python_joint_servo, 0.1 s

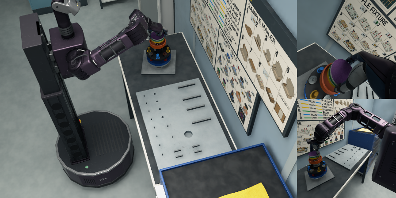R joints 117 6 -116 102 -109 67 -73, 513 77 223, 5 4 -100, 100 -8 5, 71, tips 13 -1 105, 20 84 106, 5 81 105, -9 34 50, -18 34 46. Torso joints 590. Base. Camera 131 -1399 1577, 12 61 -78, 96 -28 -7
arm.servo_j([2.051, 0.111, -2.027, 1.772, -1.899, 1.176, -1.272])
arm.gripper.move(0.071)
arm.move_thumb(0.013, -0.001, 0.105)
arm.move_index(0.020, 0.084, 0.106)
arm.move_middle(0.005, 0.081, 0.105)
arm.move_ring(-0.009, 0.034, 0.050)
arm.move_little(-0.018, 0.034, 0.046)
torso.move(0.590)
base.move(0.000, 0.000, 0.000)

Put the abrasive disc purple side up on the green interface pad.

arm.servo_j([2.049, 0.110, -2.028, 1.771, -1.901, 1.175, -1.271])
arm.gripper.move(0.067)
arm.move_thumb(0.013, 0.000, 0.105)
arm.move_index(0.020, 0.083, 0.106)
arm.move_middle(0.005, 0.079, 0.105)
arm.move_ring(-0.008, 0.034, 0.051)
